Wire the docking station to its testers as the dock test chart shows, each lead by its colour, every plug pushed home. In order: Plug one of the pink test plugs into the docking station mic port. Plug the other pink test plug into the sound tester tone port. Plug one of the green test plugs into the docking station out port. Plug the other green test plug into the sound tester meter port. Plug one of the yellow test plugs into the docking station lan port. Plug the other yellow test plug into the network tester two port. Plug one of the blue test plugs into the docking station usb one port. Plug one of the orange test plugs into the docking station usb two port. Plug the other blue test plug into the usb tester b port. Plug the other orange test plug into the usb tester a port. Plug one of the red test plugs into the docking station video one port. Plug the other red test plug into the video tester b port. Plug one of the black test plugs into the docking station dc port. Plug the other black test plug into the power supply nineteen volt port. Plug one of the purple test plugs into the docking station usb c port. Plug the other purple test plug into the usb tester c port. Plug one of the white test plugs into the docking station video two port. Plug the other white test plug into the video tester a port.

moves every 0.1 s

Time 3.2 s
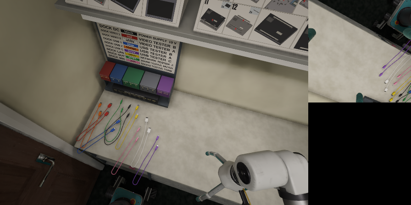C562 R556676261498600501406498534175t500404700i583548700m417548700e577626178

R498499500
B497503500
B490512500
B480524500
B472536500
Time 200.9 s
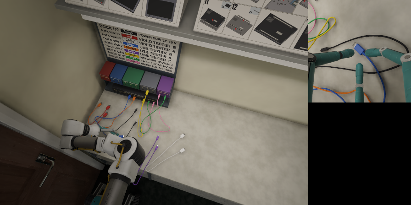C562 R440763329556582510419557486024t500481700i516510700m484509699e475670284

R520518505500509500500e504508497
R514516503
R508513500
R505510499
R502505499500500500500
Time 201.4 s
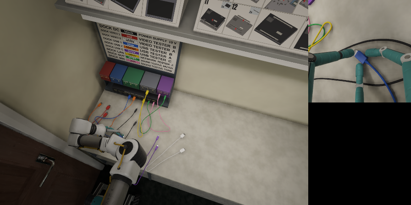C562 R446770330556583506418557491024t500481700i516509699m484509699e476673283

R501502499
hold
hold
R500500500t500506500i496498501m504498501
R501501501500501500500
Rt500506500i496498500m504498500
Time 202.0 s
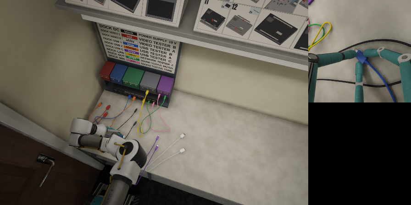C562 R446770330556583506418556492016t500487700i514506700m487506700e477674282

Rt500502499i497499499m503499499
Rt500504498i492497497m507497497
hold
hold
hold
hold
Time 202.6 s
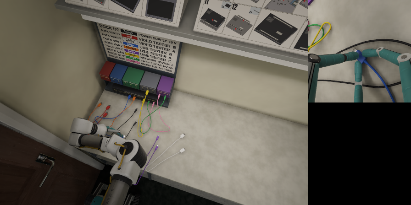C562 R447770330556583506418556492011t500491698i513505699m487504699e477674282

hold
R498496500
R498494500
R498491500
R498490499
R498487499
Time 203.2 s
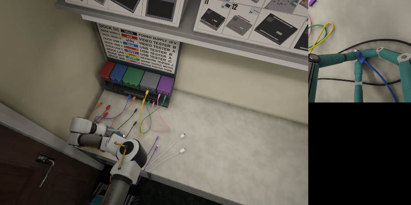C562 R446768331556583506418556492011t500491698i513505699m487504699e477673282

R499485499
R499488500
hold
hold
hold
hold
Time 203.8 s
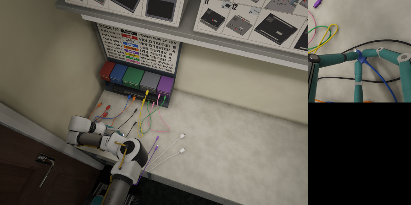C562 R446765331556583506418556492011t500491698i513505699m487504699e478671283

hold
R502496503500493500500
R506493507500487501500
R508490510500482501500
R509490511500481501500
R508491511499481501500
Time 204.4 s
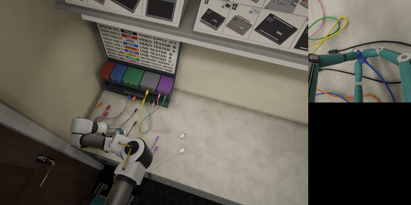C562 R449763334554583514419555480011t500491698i513505699m487504699e483667281

R508490512499481501500e520483494
R507490513500481501500e519482494
R508490513500481501500
R507491512500481501500
R508490512500482501500
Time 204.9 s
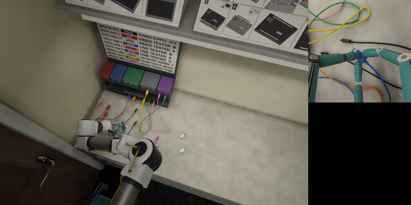C562 R452758341545584529429554455011t500491698i513505699m487504699e491660279

R505493508500487500500
hold
R499498500500498500500
hold
hold
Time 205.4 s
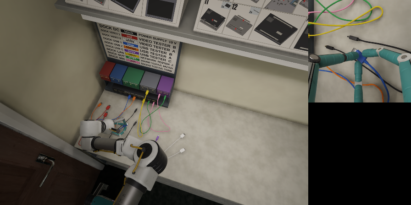C562 R454757344541584534435554447011t500491698i513505699m487504699e495658277

hold
hold
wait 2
R507504505499499501500
R516509511
R525514516498498502500
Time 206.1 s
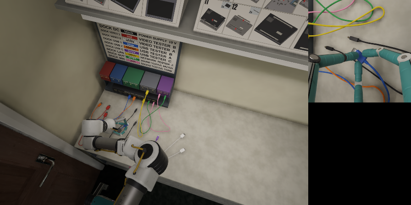C562 R456758345540585534434552446011t500491698i513505699m487504699e496658276

R528515517498498502500
R525513515498498502500
R520512511499498502500
R513510506
R508510503
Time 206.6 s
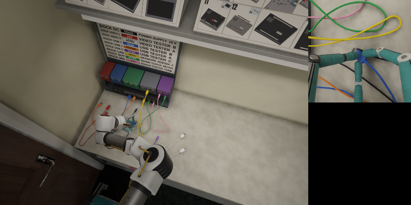C562 R466765351537587532434549443011t500491698i513505699m487504699e500661274

R504508502500500500500
R501507501
hold
R499501499
hold
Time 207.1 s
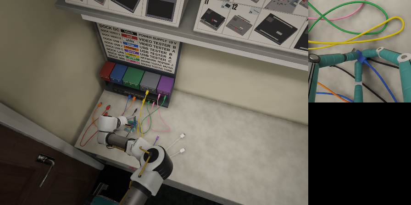C562 R468768352537587532434549443011t500491698i513505699m487504699e500663273

hold
Rt500499500i495499498m505500498
R498500499t500493501i500502500m500503500
Rt500487501i506506500m494506500
Rt500487502i508507501m492507501
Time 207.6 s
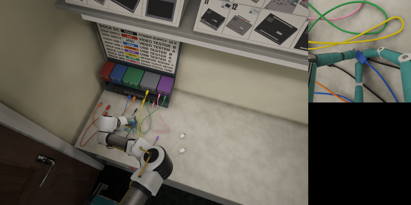C562 R468768352537587532434549443016t500487698i513506699m486506699e500663273

Rt500492501
hold
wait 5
R499498499
R498497497503500497500
R495496494508500491500
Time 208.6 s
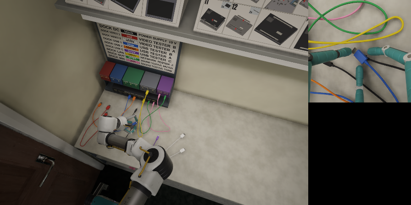C562 R468768352537587533434550443035t500476700i521512700m479512700e500663273

R492496493509500489500
R493497495507500492500
hold
hold
hold
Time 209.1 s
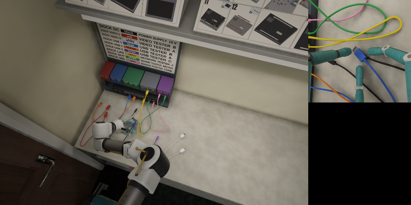C562 R466767351545580540440561448035t500476700i521512700m479512700e497665275

hold
R495501497505500494500t500506500i495497500m505497500
R492503495510500488500e483518506
R489505493513500485500t500506500i495497500m505497500e479530505
R490505493512500486500t500504499i495497499m505498499e481530503
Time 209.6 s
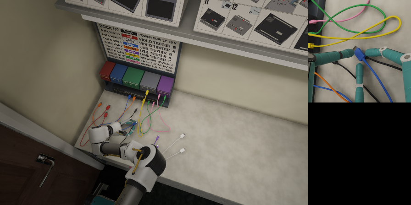C562 R466767350552573545445569452025t500482700i516510700m484509700e493670276

R494506495509500491500t500511497i487493496m512493496
R499505497t500501500i499500500m501500500
R501503499t500497501i504502501
R500501500m494503502
hold
